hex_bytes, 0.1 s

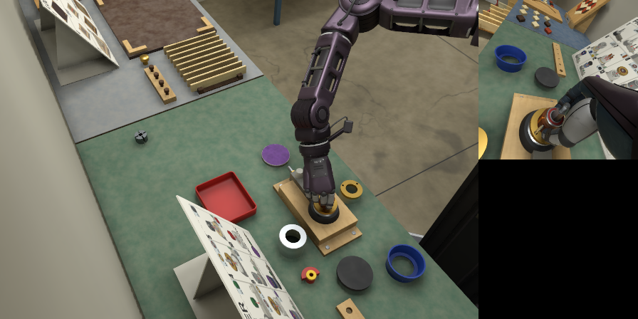R 198 769 508, 21 98 0, 2 0 -100, 18, tips 13 16 105, 13 57 105, 5 36 57, -8 34 52, -18 33 46. Base. Camera 861, 0 78 63, 100 0 0

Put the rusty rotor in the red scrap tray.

8077FE7D7800800800F3F8008008008008008008008008008008008007FE8087F2800800800
